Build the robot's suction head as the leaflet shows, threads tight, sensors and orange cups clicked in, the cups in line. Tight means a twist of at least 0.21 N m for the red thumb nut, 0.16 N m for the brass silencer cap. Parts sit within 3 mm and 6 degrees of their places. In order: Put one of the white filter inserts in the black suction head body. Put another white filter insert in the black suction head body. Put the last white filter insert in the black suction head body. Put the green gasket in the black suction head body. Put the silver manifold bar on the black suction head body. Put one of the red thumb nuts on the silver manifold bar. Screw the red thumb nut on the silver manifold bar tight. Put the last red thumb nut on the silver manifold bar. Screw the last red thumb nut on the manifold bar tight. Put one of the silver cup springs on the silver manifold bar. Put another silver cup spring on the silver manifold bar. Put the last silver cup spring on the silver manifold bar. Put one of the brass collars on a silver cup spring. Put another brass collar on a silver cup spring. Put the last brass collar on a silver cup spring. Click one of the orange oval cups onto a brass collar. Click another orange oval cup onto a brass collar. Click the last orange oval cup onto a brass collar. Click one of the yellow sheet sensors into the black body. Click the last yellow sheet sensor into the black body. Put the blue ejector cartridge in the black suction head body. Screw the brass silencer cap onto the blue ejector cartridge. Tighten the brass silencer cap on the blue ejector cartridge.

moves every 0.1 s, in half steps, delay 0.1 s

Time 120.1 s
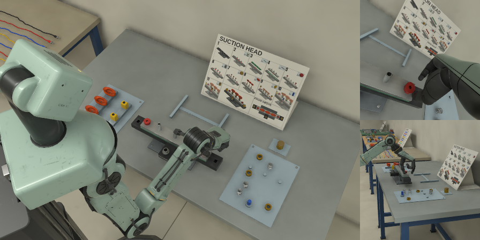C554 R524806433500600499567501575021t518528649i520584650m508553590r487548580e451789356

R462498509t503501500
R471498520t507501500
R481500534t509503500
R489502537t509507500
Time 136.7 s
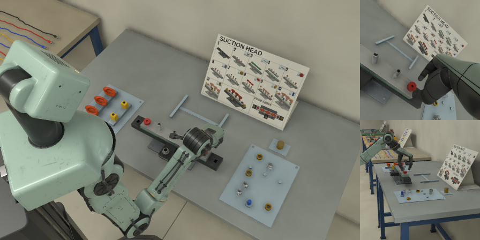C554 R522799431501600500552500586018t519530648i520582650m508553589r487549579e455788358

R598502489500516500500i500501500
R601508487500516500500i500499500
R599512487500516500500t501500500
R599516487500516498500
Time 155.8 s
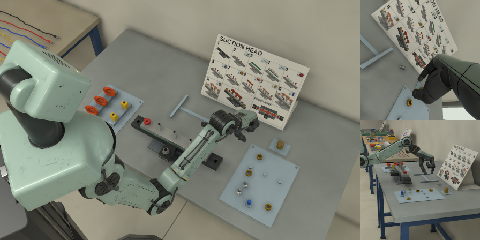C554 R559804450534594490547492588016t519532649i520581650m508552590r487549579e470783373

R498518546491476475500
R498520544489476474500
R500522544489478474500
R500524542491476475500
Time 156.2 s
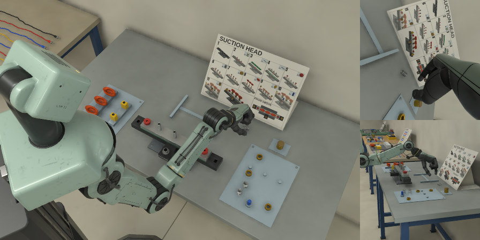C554 R559808461553584491529492595017t519531648i520581650m508552590r487549579e468783375

R498526542491476475500
R499532538489476474500
R499532534489478476500
R499530526494482481500
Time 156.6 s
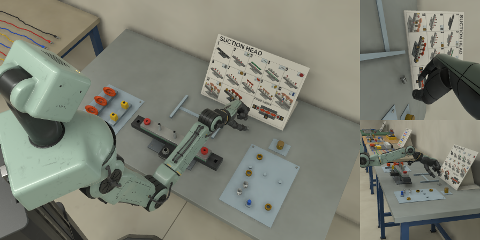C554 R560813470570572495510497599017t519531648i520581650m508552590r487549579e467783377

R500524516496488487500
R501514506
hold
R500500500
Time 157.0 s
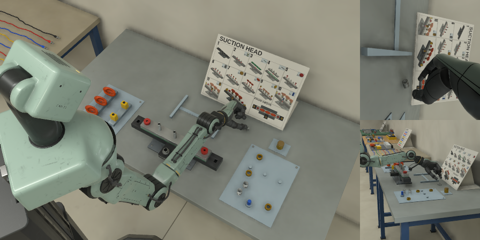C554 R560818475577564499501500600017t519531648i520581650m508552590r487549579e466783378

hold
R500502500
R502518500500502500500
R504536501500506500500
R502540500500508500500
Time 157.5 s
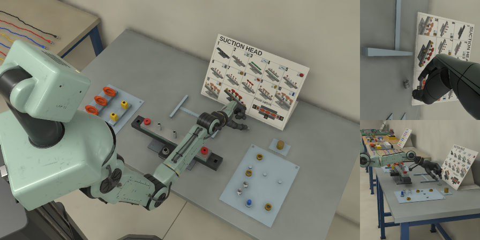C554 R560820475577564498502500600017t519531648i520581650m508552590r487549579e466783378

R502536502500508500500
R500528502500506500500
R500520500502504500500t500502500i500498500
R500512498t500505500i501495500
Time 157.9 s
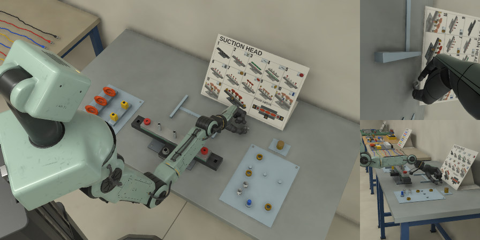C554 R561828475576564494507501600017t519531648i520581650m508552590r487549579e466782379

R500506498i501495500
Rt500504500i500495500
R500502500t500503500i500495500
Rt500503500i501494500
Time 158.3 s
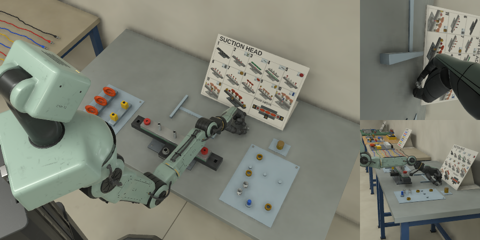C554 R561829475576564494508500600009t519536648i521577650m508552590r487549579e466782379

Rt500504500i501493500
Rt500499500i501497499
Rt500505498i501492497m500500499
Rt501511497i502487496m500499496r500500497
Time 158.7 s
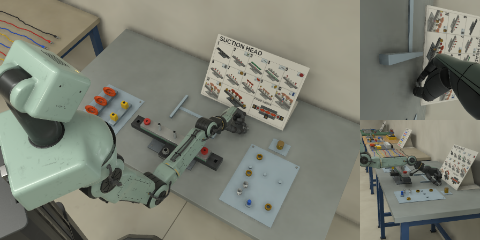C554 R561829475576564494508499600007t519537649i521574651m508552590r487549579e466782379

Rt502516495i503485495
Rm500500496r500500496
Ri503485495m500500496r500500497
R500500498m500500496r500500497
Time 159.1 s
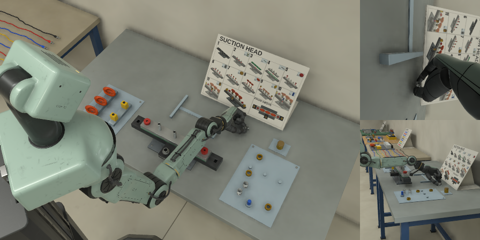C554 R561829475576564494508499600004t520539648i522572650m508552586r487549576e466782379

R498480498m500500496r500500497
R498456500499502506500m500500496r500501497
R490432499504502519500t501513497i501486496m500500496r500501497
R478422497506504531500t502511497i501488496m500500497r500501497
